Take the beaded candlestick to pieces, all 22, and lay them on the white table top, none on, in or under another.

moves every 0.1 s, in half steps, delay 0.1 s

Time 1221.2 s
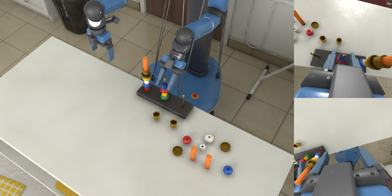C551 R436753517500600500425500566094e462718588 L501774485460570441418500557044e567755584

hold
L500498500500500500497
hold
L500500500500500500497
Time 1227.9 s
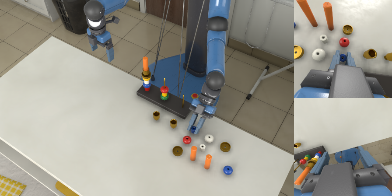C551 R436753517500600500425500566094e462718588 L531798444461571441417501556022e565750557

L500500500
L500502500
hold
L500502500
hold
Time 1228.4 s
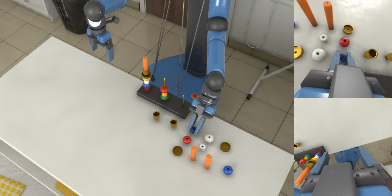C551 R436753517500600500425500566094e462718588 L531798444461571441417501556022e565750557

L498502499
hold
L500500500
hold
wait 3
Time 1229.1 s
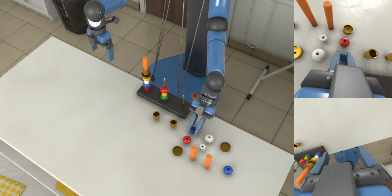C551 R436753517500600500425500566094e462718588 L531798443461570441417501556022e565750557

hold
L500500500500500500526
hold
hold
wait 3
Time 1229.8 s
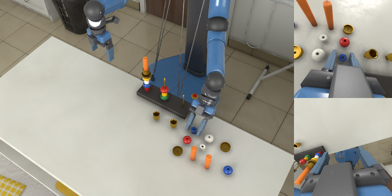C551 R436753517500600500425500566094e462718588 L531798443461571441417501556048e564750557

hold
hold
L503494504
L504486509
L509476514
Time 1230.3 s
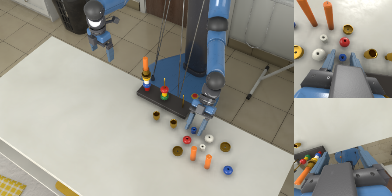C551 R436753517500600500425500566094e462718588 L531797444461570441417501556048e565750558

L513466518
L515460519
L515464519
L510472515
